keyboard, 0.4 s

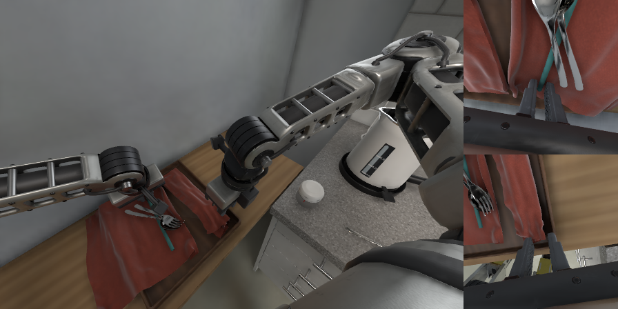R -12 370 200, -19 98 5, 70 10 71, 23. L -243 425 263, -23 93 29, -78 0 -63, 13. Base. Head -22 45. Camera 449, 0 71 71, 100 0 0

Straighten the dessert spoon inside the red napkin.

L> r5 s1
